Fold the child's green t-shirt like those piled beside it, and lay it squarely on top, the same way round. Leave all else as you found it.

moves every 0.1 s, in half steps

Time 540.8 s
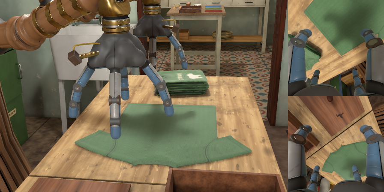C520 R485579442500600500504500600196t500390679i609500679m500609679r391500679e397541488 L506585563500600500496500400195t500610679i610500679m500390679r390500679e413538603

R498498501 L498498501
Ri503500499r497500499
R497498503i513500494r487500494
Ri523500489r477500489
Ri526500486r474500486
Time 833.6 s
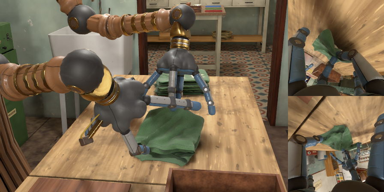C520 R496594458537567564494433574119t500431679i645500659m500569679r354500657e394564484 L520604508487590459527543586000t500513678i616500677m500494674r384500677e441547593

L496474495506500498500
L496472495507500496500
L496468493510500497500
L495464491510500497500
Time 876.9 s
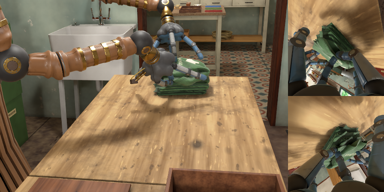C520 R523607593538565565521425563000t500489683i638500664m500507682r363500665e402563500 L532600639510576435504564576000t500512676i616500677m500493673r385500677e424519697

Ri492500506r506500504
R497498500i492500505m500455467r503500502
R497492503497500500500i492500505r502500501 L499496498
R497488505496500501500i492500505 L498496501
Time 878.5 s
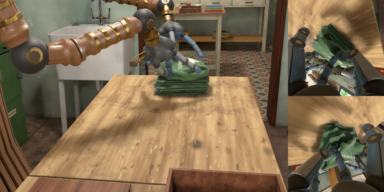C520 R522602602533580550527441576000t500489683i615500677m500506682r377500675e416559505 L532599641510576435504564576000t500512676i616500677m500493673r385500677e424518698

R496500514490500503500 L500496503
R496502514491500502500 L498496504
R497502513493502504500 L497496503
R498502510493502504500 L497496503
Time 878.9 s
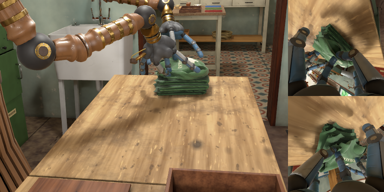C520 R522603605531584544530447580000t500489683i615500677m500506682r377500675e420557507 L532599643510576435505564576000t500512676i616500677m500493673r385500677e424518698

R498502510494500502500 L498496501
R498502507496500501500e524490504 L498498501
R497500503
hold
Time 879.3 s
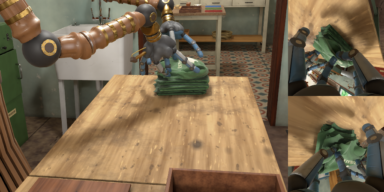C520 R522604607530586541530450581000t500489683i615500677m500506682r377500675e423555508 L532599643510576435504564576000t500512676i616500677m500493673r385500677e424518698

hold
hold
R497496497t500534477i501500500m500457469r494500497
R496494495t500526484i511500495m500469479r486500490
R496492493t500508493i520500489m500493493r481500486
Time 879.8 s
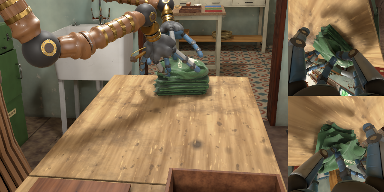C520 R522603607530586541530450581000t500489683i617500677m500506682r374500673e423555508 L532599643510576435504564576000t500512676i616500677m500493673r385500677e424518698

R495488491t500505496i521500487m500500497r487500490
R496482493503500500500t500499497i516500489m500505496r489500491
R496476493t500501498i513500490m500501496
R499470496504498499500t500495498m500506496
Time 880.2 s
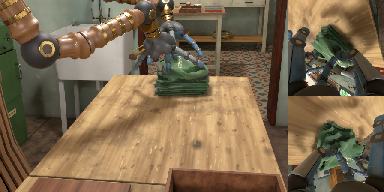C520 R521600606530585542530449581002t500490679i642500661m500511679r356500659e422556507 L532599643510576435504564576000t500512676i616500677m500493673r385500677e424518698

R500468500t500497498m499504497r498500498
R501472502503500497500t500492500m500508500
R503478500505500496500t500489501m500511502
R502486499t500485501m500514502
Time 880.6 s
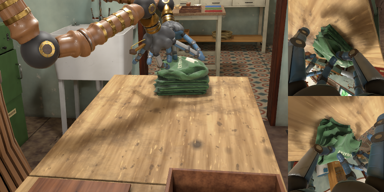C520 R522594606532583545529446579018t500481678i645500659m500519677r354500657e422556507 L532599643510576435504564576000t500512676i616500677m500493673r385500677e424518698

Rt500486501m500514502
hold
hold
R494500499500502500500m500502500
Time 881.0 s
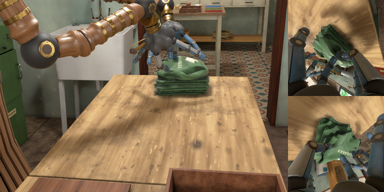C520 R522593606532583546529446579045t500467679i645500659m500532679r354500657e422556507 L532599643510576435504564576000t500512676i616500677m500493673r385500677e424518698

R489500499499504498500
R486498499499506496500
R486496499499508496500
R487496500499508496500
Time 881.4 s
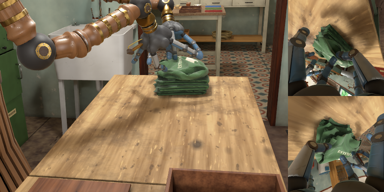C520 R520593606535583543531446578046t500467679i645500659m500533679r354500657e419557507 L532599643510576435504564576000t500512676i616500677m500493673r385500677e424518698

R487498500499508496500
R484500500499508496500
R481500502499508496500t500501500m500499500
R481500502498510494500
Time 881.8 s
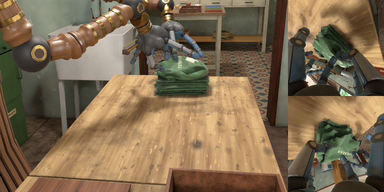C520 R518594607540582540534446577046t500467679i645500659m500533679r354500657e415559507 L532599643510576435504564576000t500512676i616500677m500493673r385500677e424518698

R481502502498510494500
R481504502498510494500
R483504501498510494500
R483506501501510494500
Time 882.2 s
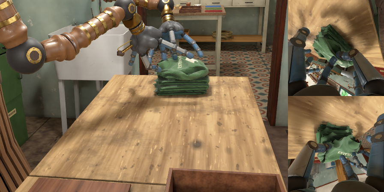C520 R514594607547581536538445575044t500468679i645500659m500532679r354500657e411560508 L532599643510576435504564576000t500512676i616500677m500493673r385500677e424518698

R483510504503510495500t500501499m500498499
R482520507505510496500t500501500m500499500
R481530508506508498500
R488530510506506498500
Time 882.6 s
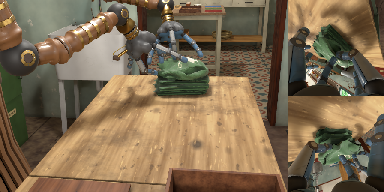C520 R511598609551579534541443571043t500469679i645500659m500531679r354500657e406562508 L532599643510576435504564576000t500512676i616500677m500493673r385500677e424518698

R495524512503506497500
R504516515502504499500
R512508518
R517502520
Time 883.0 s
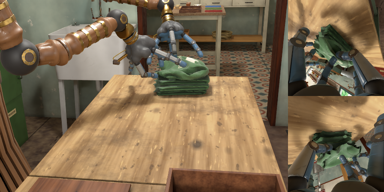C520 R512603613553578534543441568040t500471678i645500659m500531679r354500657e408561509 L532599643510576436504564576000t500512676i616500677m500493673r385500677e424518698

R513500523t500497501
R512500521t500496501
R511500517t500496501
R510500512t500496502
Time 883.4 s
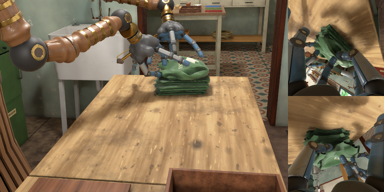C520 R515603617553578534543441568041t500471678i645500659m500531679r354500657e413559512 L532599643510576435504564576000t500512676i616500677m500493673r385500677e424518698

R509502508t500500501m500497500
R504504502t500503501m500495500
R499506498t500506501m500493500
R495506494t500509501
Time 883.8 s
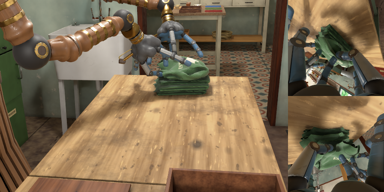C520 R517604619553578534543441568034t500474678i645500659m500528679r354500657e415558513 L532599643510576435504564576000t500512676i616500677m500493673r385500677e424518698

R495504491t500504501m500493500
R495502491t500504501m500489500
R492502491t500504500m500494499
R492502491t500504500m500493499
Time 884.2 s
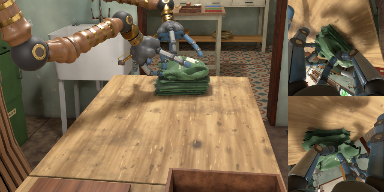C520 R516605617553578534543441568014t500484678i645500659m500517679r354500657e413559512 L532599643510576435504564576000t500512676i616500677m500493673r385500677e424518698

R495502494t500504500m500494499
R496500495t500503501m500495500
Rt500503501m500495500
Rt500504501m500495500
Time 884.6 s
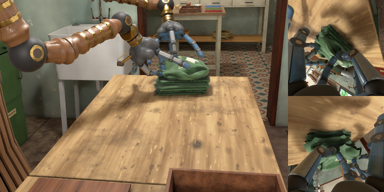C520 R515606616553578534543441568003t500489679i645500659m500512679r354500657e412559511 L532599643510576435504564576000t500512676i616500677m500493673r385500677e424518698

Rt500505500m500495500
Rt500506500m500493501
Rt500506500m500491500
Rt500511494i499500500m500482490r503500503
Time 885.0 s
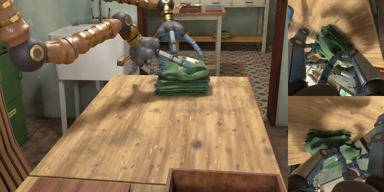C520 R515605616553578534543441568000t500492681i645500659m500512684r354500657e412559511 L532599643510576435504564576000t500512676i616500677m500493673r385500677e424518698

Rt500517490i495500504m500472485r508500506
Rt500520487i492500507m500468481
R499494498t500517490i493500506m500472485r508500506
R497488497i494500504m500471484r508500506 L499496498
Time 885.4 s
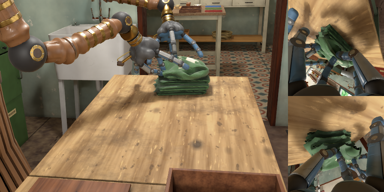C520 R515605616553578534543441568000t500492681i636500666m500511684r362500663e412559511 L532599643510576435504564576000t500512676i616500677m500493673r385500677e424518698

R496484495i495500504m500472485r508500505
R495484494r508500505
R494486492i500500499r508500505 L497498497
R496488493r508500504
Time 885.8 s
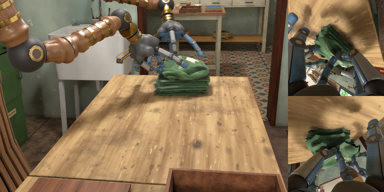C520 R515602615553578534543441568000t500492681i629500671m500510684r372500670e411560511 L532599643510576435504564576000t500512676i616500677m500493673r385500677e425518698

R497490490i497500502r508500504 L496496493
R497490487i492500504r507500504 L497496490
R496490483i493500504 L497498487
R496490480i496500502r505500503 L499500486
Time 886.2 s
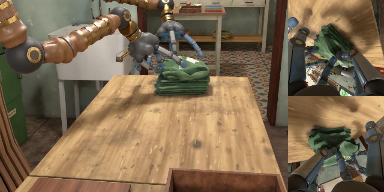C520 R515600613553578534543441568000t500492681i623500674m500510684r380500675e410560510 L532599642510576435504564576000t500512676i616500677m500493673r385500677e424518698

R495492478i496500502 L497498484
R497494477 L496496485
R498498478 L496496485
R498500478i498500501 L497496487
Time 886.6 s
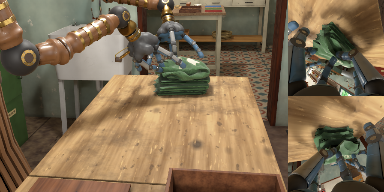C520 R514599609553578534543441568000t500492681i619500676m500510684r384500677e407561508 L532599639510576436505564576000t500512676i616500677m500493673r385500677e424519697

R498500481i498500501 L496498485
R498500481 L496500483e507498496
R498502481 L497500484
R496504483 L499500486
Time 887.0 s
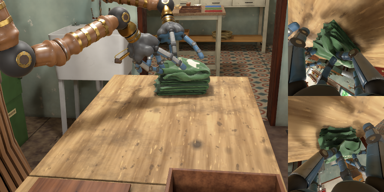C520 R514600604553578534543441568000t500492681i617500677m500510684r384500677e404562507 L532599636510576436504564576000t500512676i616500677m500493673r385500677e425518697

R494504484 L496500485
R496504485 L494498487
R497504487 L495500488
R497504487 L498502488
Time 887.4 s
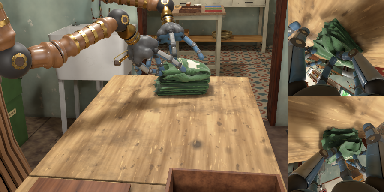C520 R513601602553578534543441568000t500492681i617500677m500510684r384500677e401563506 L531599633510576435504564576000t500512676i616500677m500493673r385500677e425519697

R497502490 L498500491
hold
hold
hold
R498500494 L497498500
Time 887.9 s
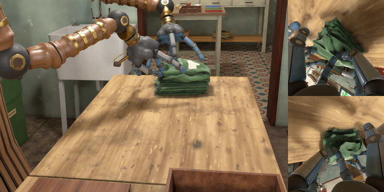C520 R513602601553578534543441568000t500492681i617500677m500510684r384500677e401563505 L531600632510576435504564576000t500512676i616500677m500493673r385500677e425520696

R500500490 L497500500
R500500487 L496502501
R500502487 L495502504
R498502488 L495502504
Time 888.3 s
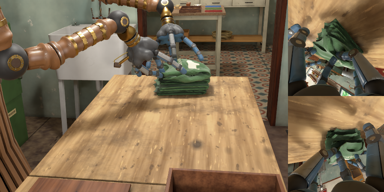C520 R514602598553578534543441568000t500492681i617500677m500510684r384500677e399563505 L531601633510576435505564576000t500512676i616500677m500493673r385500677e424520696

R498502488 L494502502
R498500488 L494502502
R497500490
R496500493 L497498500
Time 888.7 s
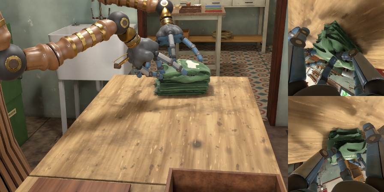C520 R514603597553578534543441568000t500492681i617500677m501510684r384500677e398564504 L530601634510576435504565576000t500512676i616500677m500493673r385500677e424520696

hold
Rt500517490
hold
R499498498 Lt500482488m500523483
R500496500t500512493i507500496m499480489r492500496 L497496497t500485490m500520486
R503496503t500507496i520500488m499488493r483500491 L498494494t500486491m500518488
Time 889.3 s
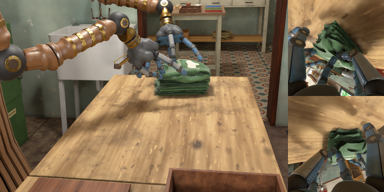C520 R514603596553578534543441568000t500492681i618500676m500510684r383500676e398564504 L530601634510576435504564576000t500512676i616500677m500492673r385500677e424520696

R501494504t500496498i521500487m500502496r473500483 L499492496t500491494i508500496m500511492r492500496
R498492501t500501498i518500488m500496494r478500484 L499490498t500501500i519500489m500498501r480500489
R495488497t500495498i512500490m499501493r488500490 L498488504t500513503i523500486m500483505r480500489
R491486492t500499499m499499495r496500496 L498488510t500509503i519500487m500486506r480500486
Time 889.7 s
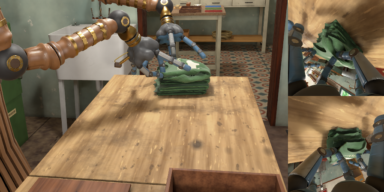C520 R514601597553578534543441568001t500490679i642500661m501511679r358500662e399563505 L530600634510576436504564576008t500516677i632500668m500488675r368500668e423520697

R484486484t500493499m499505496r497500497 L498488520t500511502i513500490m500484504r486500489
R481486477t500495500m500505501r497500497 L499488530t500503501i508500494m500494502e505488509
R481488474t500491501m500510503 L500484534t500507500m500492500e506484511
R481490474t500495501m500507503r494500495 L501482533t500502500m500498500e506486508
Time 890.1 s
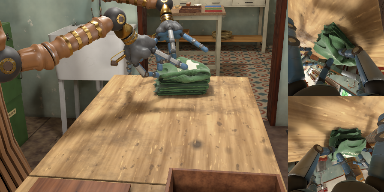C520 R511599594553578534543441568011t500484678i646500658m500515677r360500663e394565503 L530598639510576436504564576031t500525679i646500658m500475679r355500658e423517699

R478488474t500491501m500510502 L501480533t500507500m500493500
R477484469t500497500m500503501r495500496 L501476533501500502500t500502500i502500498m500497500
R479480465503500503500t500494500m500507500r497500497 L502470527507496505500t500507500m500493500
R482480466505500506500t500498500m500502500 L500468518512490508500t500502500m500498500
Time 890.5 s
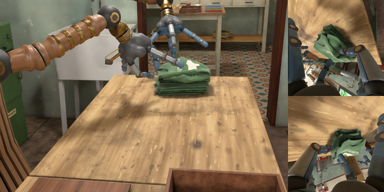C520 R506596587552578535544440567029t500476679i646500657m500524679r355500659e387565502 L531592648510577437502563578044t500532679i644500659m500468679r354500658e423514702

R482476466508500509500t500493500m500507500 L503468513513488510500t500507500m500493500
R482474466510500512500t500498500m500503500 L510468512513490510500t500502500m500497500e527458514
R485474469510502512500t500493500m500507500 L516468510515490511500t500507500m500492500
R484472474510500512500t500498500m500503500 L518466509515490511500t500502500m500497500
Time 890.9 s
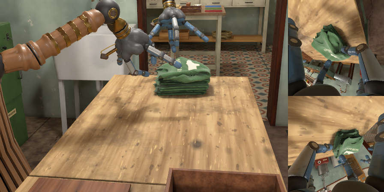C520 R502590580546579540549439563040t500470679i646500657m500530679r354500657e383566501 L534586651508584446490554583055t500538679i644500659m500462679r354500658e427505705

R487472477510500512500t500493500m500507500 L515468506513492510500t500506500m500494500
R491474479509500511500t500498500m500503500 L515470503509492508500t500502500m500498500
R493478485506500511500t500493500m500507500 L514474499508492506500t500504500m500496500
R495482488505500509500t500490500m500510500 L512476498509494505500m500497500
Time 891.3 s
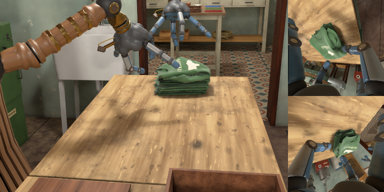C520 R500585576539580546554440559052t500464679i646500657m500535679r354500657e384566500 L537580653506588454481546587065t500543679i644500659m500458679r354500658e433498706

R498490491504500505500 L506484498
Rm500506500 Lt500501500
L497498500500500500500
hold
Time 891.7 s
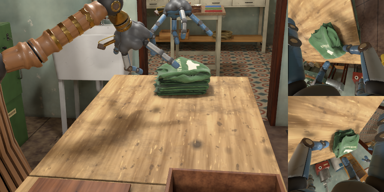C520 R500584575538580547555440558069t500455679i646500657m500544679r354500657e385566500 L539579653505590456480544587069t500544679i644500659m500455679r354500658e434496706

L499498496t500499500i502500498m500502500
L504502492500506497500m500501500
L508508491501512494500t500498500m500502500
L512512490502516493500t500497499i501500499m500505499r501500501
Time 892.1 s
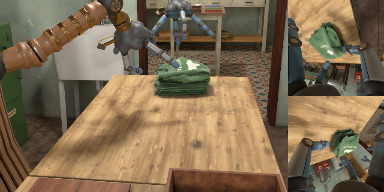C520 R500584575538580547555440558070t500455679i646500657m500545679r354500657e385566500 L539579652505590456483544588067t500544679i644500660m500456679r354500658e436497705

L515512487504518492500t500498500i502500498m500502500r500499500
L520512486502520490500t500497499m500504498r501500501e529500481
L520512486501522489500t500493498i499500500m500510497r505500504e530500480
L520514483503524487500t500501500i503500497m500501500r500500499
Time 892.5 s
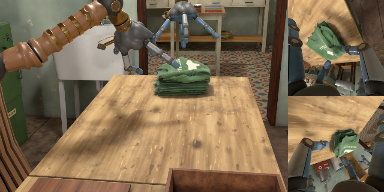C520 R500584575538580547555440558070t500455679i646500657m500545679r354500657e385566500 L544583649504590456502544590056t500539678i642500662m500463677r356500659e441497701

L520516481504524489500t500496499i502500498m500506498r502500501
L519516482504524489500t500501502i506500494m500497502r496500497
L520516483503524487500t500499500i505500496m500502500r499500499
L521516485503524487500t500491496i502500498m500513495r505500504
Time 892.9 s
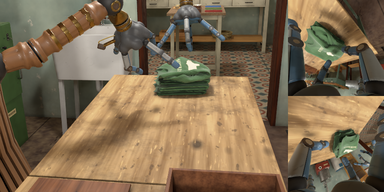C520 R500584575538580547555440558070t500455679i646500657m500545679r354500657e385566500 L549587646503590457523541588054t500538678i641500662m500464678r355500658e447499696

L520514486504522489500t500500501i505500495m500498501r499500500
L518512488504520489500t500496499i503500497m500504499r500500501
L517510489502518490500t500504503i506500495m500494504r496500497
L514508489504516492500t500500501m500499501r499500499
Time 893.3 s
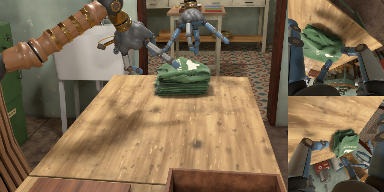C520 R500584575538580547555440558070t500455679i646500657m500545679r354500657e385566500 L554591643503591458540537584046t500534677i641500662m500468677r355500659e452500691

L511508491502514493500t500494498i502500498m500509497r503500503
Lt500499500i502500498m500501500r500500499
Li502500498m500496502r499500499
L497496500502500499500
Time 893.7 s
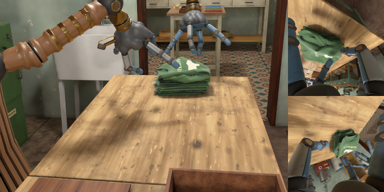C520 R500584575538580547555440558070t500455679i646500657m500545679r354500657e385566500 L556592642503591459546535581041t500532678i644500659m500471677r356500659e454501689

hold
L499498498m500499500
L501502502497500500500t500498499i499500501m500505498r501500501
L504506505494500502500t500499500i500500499m500502500r499500500
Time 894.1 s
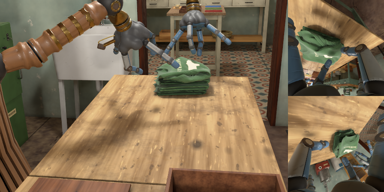C520 R500584575538580547555440558070t500455679i646500657m500545679r354500657e385566500 L556592643503591459547535581048t500534678i646500658m500466679r354500658e454501688

L505512506491500505500t500497499i499500501m500505498r501500500
L505516503489502506500t500491496i494500505m500513494r505500504
L504522502488502505500t500497501i501500500m500502501r500500499
L502524499490500503500t500499500i500500501m500502500r496500497e529508463
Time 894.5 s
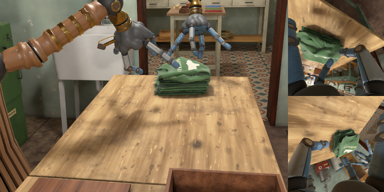C520 R500584575538580547555440558070t500455679i646500657m500545679r354500657e385566500 L558596644499587451546544577031t500527676i643500660m500476675r361500664e458504682

L497528500494500502500t500493497i496500503m500511495r497500497
L494528499t500499501i501500499m500499502r494500495
L495526497t500499500i502500498m500502500r498500498
L495522497t500505503i507500494m500493504r497500497
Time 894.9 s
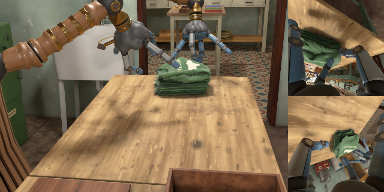C520 R500584575538580547555440558070t500455679i646500657m500545679r354500657e385566500 L557602644497586448546547576027t500525677i640500663m500478676r356500659e461506677

L497514497t500499502m500500503
L497506497
Lt500496501m500503501
Lt500496498m500506497
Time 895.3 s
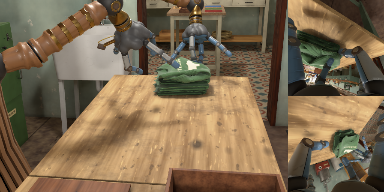C520 R500584575538580547555440558070t500455679i646500657m500545679r354500657e385566500 L557605644498586448546547576028t500525679i646500658m500477679r354500658e461507676

Lt500489495i497500503m500516492r504500504
Lt500496500i500500499m500503500r499500500
Li501500499m500500503
L499498498t500500503m500498504
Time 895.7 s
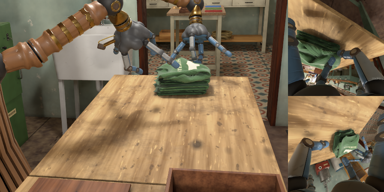C520 R500584575538580547555440558070t500455679i646500657m500545679r354500657e385566500 L557605644498586449546547576016t500519678i645500658m500483678r354500658e461507676

Lt500497501m500503501
L499496498t500495500m500505500r499500499
Lt500494500
Lt500494500m500506500
